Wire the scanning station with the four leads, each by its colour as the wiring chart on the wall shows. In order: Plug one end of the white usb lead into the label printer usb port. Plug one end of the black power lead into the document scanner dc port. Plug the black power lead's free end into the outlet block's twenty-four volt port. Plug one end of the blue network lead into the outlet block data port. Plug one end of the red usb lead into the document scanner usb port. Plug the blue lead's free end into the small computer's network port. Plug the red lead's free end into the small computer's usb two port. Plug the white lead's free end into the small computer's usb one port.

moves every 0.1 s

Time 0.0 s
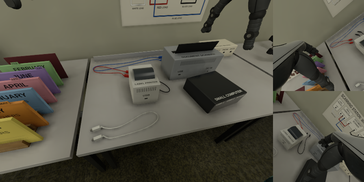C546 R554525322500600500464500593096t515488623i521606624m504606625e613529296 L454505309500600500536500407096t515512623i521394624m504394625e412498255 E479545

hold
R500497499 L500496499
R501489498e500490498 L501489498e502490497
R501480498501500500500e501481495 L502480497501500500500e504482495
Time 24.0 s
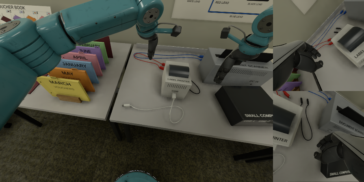C552 R583582326475587457549549572023t517550620i521588625m504588625e623543269 L514572350498599490479490403021t518449620i521415627m505411625e443533302 E500552

R514499501508483497500 L501500510500496500500
R515499500508483497500
R516499500508483497500
R517499500508484498500
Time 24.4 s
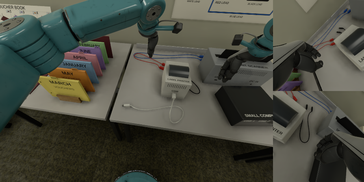C552 R590582326489592463531538587023t517550620i521588625m504588625e627542262 L515572353499599490482489402021t518449620i521415627m505411625e445532301 E500552

R519501500508484499500
R520503500509483499500
R521506500509484500500
R519510500507486500500
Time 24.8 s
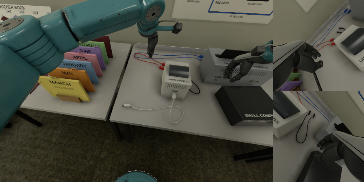C552 R598583327498596473512527595023t517550620i521588625m504588625e632542252 L515572353499599490482490402021t518449620i521415627m505411625e445532301 E500552

R512508500504491500500
hold
hold
hold
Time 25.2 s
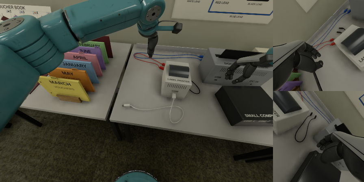C552 R602585327500597477501523597023t517550620i521588625m504588625e633542249 L515572353499599490482490402021t518449620i521415627m505411625e445532301 E500552

hold
hold
hold
R499500500
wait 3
B500496500
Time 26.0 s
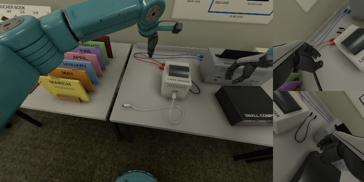C552 R602585327500597477502523597023t517550620i521588625m504588625e633542249 L515572353499599490482490402021t518449620i521415627m505411625e445532301 E500552

B501485500
B501469500
R503502500 B501456500
B502447500
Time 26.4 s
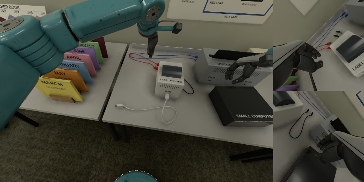C552 R602585327500597477502523597023t517550620i521588625m504588625e636542249 L515572353499599490482490402021t518449620i521415627m505411625e448532301 E500552

B502445500
B502448500
L499500500 B502457500
B501471500
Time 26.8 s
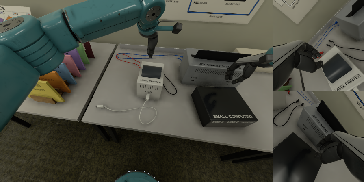C552 R602586327500597477501523597023t517550620i521588625m504588625e632542249 L514572353498599490482490402021t518449620i521415627m505411625e445532302 E500552

B500487500
hold
hold
hold
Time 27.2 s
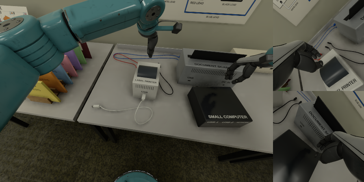C552 R602585327500597477502523597023t517550620i521588625m504588625e633542249 L514572353499599490482490402021t518449620i521415627m505411625e445532302 E500552

hold
hold
hold
R499506500t499490502i500487500m500489500 L499505500t499510503i500509499m499512500
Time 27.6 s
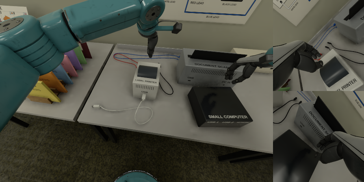C552 R602585327500597477502523597023t517550620i521588625m504588625e633542249 L514572353499599490482490402021t518449620i521415627m505411625e445532301 E500552

R498512500500499501500t499468504i500492500m500492500 L499511500t498533505i500504499m499508500
R499514500t498460504i500499500m500499500 L499514501t498541504i500497499m499500500
R500513501t499461502i500511500m500510500 L499513501t499539502i500487499m500489500
R500509500t499470500i500517500m500516500 L500508500t499527500i500487500m500488500
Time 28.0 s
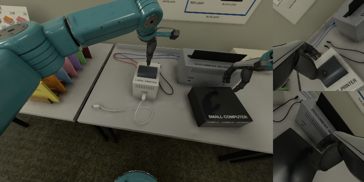C552 R602590327500597477500523597048t516520625i521582625m504583625e633543248 L514576353499599490482490402049t516480625i521417626m504416626e444534302 E500552

Rt500477500i500518500m500518500
Rt500482498i500513499m500516499 L500501500
Ri500507499
Ri500504499m500505500
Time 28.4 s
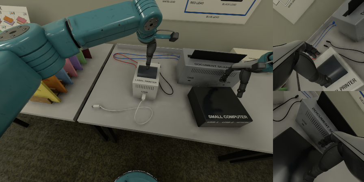C552 R601591327500597477501523597096t515489623i521601626m504605625e633543248 L514578353499599490482490402080t515501625i521406626m504406626e444535302 E500552

hold
Rt500499500
L499499500
hold
